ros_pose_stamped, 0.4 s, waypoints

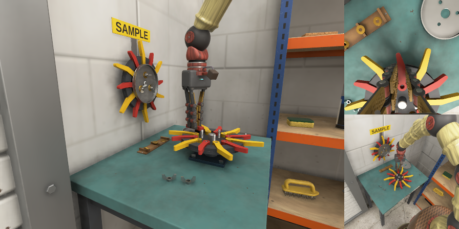R 605 -240 98, 0 0 -100, -57 -82 0, 16. Base. Camera 430 372 260, 39 -90 -21, -92 -39 0
pose: {position: {x: 0.6045, y: -0.2402, z: 0.0983}, orientation: {x: -0.954, y: 0.299, z: 0.000, w: 0.000}}
gripper: {position: 0.0156}
base: {forward: 0.0000, left: 0.0000, turn_left: 0.000}

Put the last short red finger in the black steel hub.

pose: {position: {x: 0.6034, y: -0.2378, z: 0.0983}, orientation: {x: -0.954, y: 0.299, z: 0.000, w: 0.000}}
gripper: {position: 0.0099}
